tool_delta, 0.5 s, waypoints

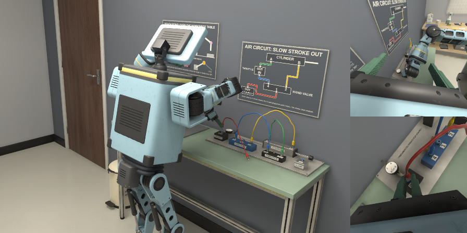R 310 705 2026, 64 77 2, 4 0 -100, 13. L 65 314 2086, 87 32 -38, -47 26 -85, 110. Base. Camera 812, 1 31 95, 100 -2 0

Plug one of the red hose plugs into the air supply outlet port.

R494493507500503500487
